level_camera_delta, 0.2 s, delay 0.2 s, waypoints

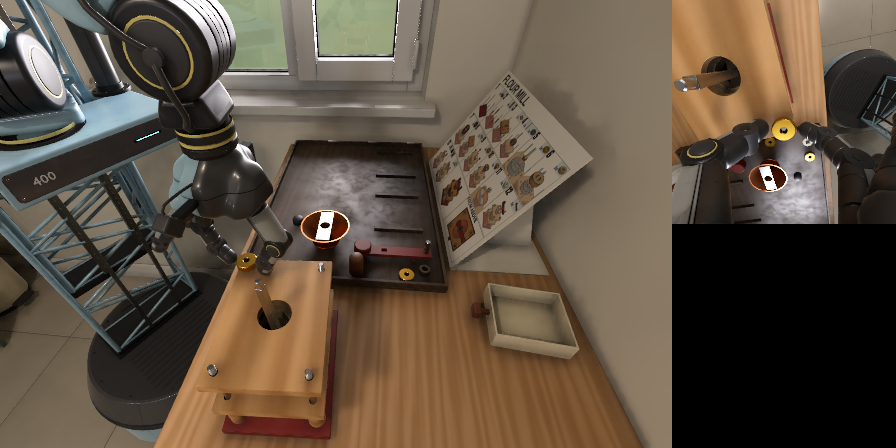R -142 341 320, -1 100 0, -94 0 35, 37, tips 0 -31 176, 30 124 157, 0 29 178, -30 122 159. Camera 1364, -2 66 75, 100 3 0

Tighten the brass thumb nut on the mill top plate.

R500500500500502500491t500504500i500500501m500495500r500503497
